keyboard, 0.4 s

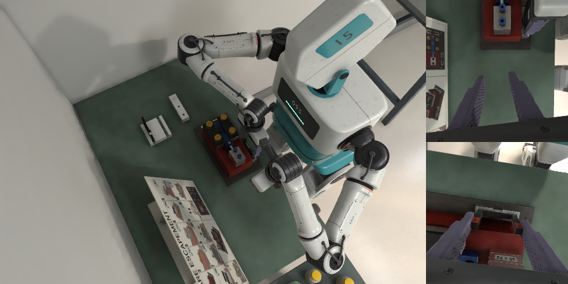R 126 1215 556, 1 100 0, 49 0 -87, 77. L 136 1085 376, -17 96 22, 80 0 61, 40. Base. Camera 2118, -1 91 42, 100 1 0

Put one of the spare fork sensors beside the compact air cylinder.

R> z15
